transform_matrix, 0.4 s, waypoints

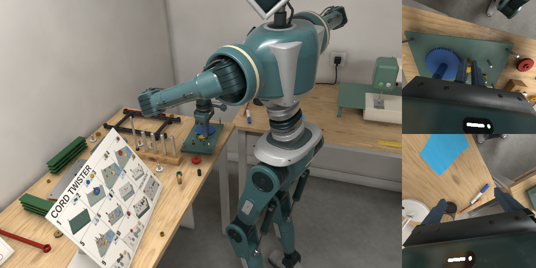R 273 -332 149, 0 0 -100, 0 100 0, 110. L 350 40 51, 0 0 -100, -34 94 0, 12. Base. Camera -526 931 869, 60 -58 -55, -73 -68 -7
right matrix: -1.000 0.001 0.001 0.273 0.001 1.000 0.001 -0.332 -0.001 0.001 -1.000 0.149; gripper: 0.110
left matrix: -0.939 -0.344 -0.003 0.350 -0.344 0.939 -0.001 0.040 0.003 0.000 -1.000 0.051; gripper: 0.012
base: 0.000 0.000 0.000

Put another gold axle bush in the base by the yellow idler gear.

right matrix: -1.000 0.001 0.001 0.273 0.001 1.000 0.001 -0.332 -0.001 0.001 -1.000 0.150
left matrix: -0.939 -0.343 0.000 0.350 -0.343 0.939 -0.002 0.040 0.001 -0.001 -1.000 0.043; gripper: 0.009
